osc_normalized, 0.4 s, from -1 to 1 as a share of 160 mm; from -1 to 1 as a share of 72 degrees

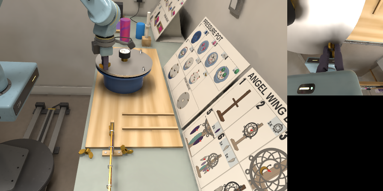R 515 -24 134, 0 0 -100, 31 -95 0, 14. Base. Camera 565 -737 549, 11 79 -60, 99 -8 8

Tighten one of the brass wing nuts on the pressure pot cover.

[-0.012, -0.005, 0.000, 0.000, 0.000, -0.226, 1.00, 0.000, 0.000, 0.000]
